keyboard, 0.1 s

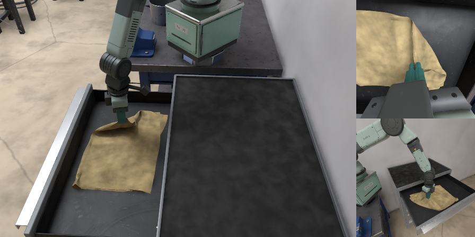R -198 775 824, -4 100 0, -19 -1 98, 4. Camera 850, 0 68 73, 100 0 0

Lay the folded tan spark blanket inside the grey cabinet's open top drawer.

> a4 r5 w4 i1 q4 j1 z2
